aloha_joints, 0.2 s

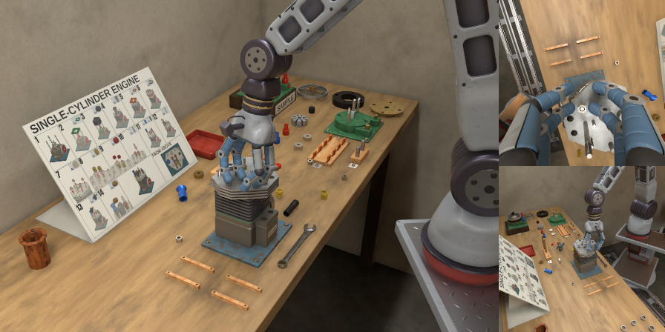R joints 22 12 124 18 38 8, 718 -127 194, 18 13 -97, 71 -70 4, 26, tips 18 -19 147, 18 24 147, -18 17 146, -18 -19 146. Torso joints 399. Base. Camera 752 757 761, -4 -85 -52, -100 5 0
[0.392, 0.218, 2.165, 0.314, 0.663, 0.147, 0.21, 0.018, -0.019, 0.147, 0.018, 0.024, 0.147, -0.018, 0.017, 0.146, -0.018, -0.019, 0.146, 0.399, 0.000, 0.000, 0.000]

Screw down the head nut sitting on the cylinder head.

[0.305, 0.257, 2.103, 0.070, 0.769, -0.060, 0.19, 0.018, -0.018, 0.146, 0.018, 0.020, 0.147, -0.018, 0.019, 0.146, -0.018, -0.019, 0.147, 0.399, 0.000, 0.000, 0.000]
